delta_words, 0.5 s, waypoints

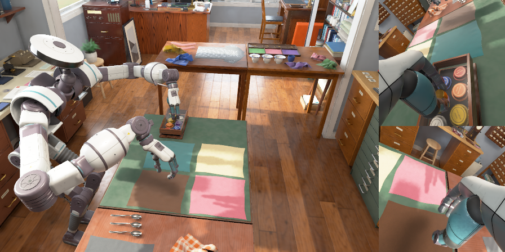R -111 914 1018, 0 100 0, 88 0 -47, 43, tips 21 26 154, 30 90 155, 6 90 154. L -99 964 1588, 1 100 -2, -31 2 95, 17, tips 21 -39 153, 30 -76 154, 6 -77 155. Base. Camera 1849, 0 55 84, 100 0 0

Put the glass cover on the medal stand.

R left 1 tipaway 0 open 1t500500500i500500500m500500500 L down 8 tipaway 1 cw 1 close 15t503472490i499518494m501510495 B500500500
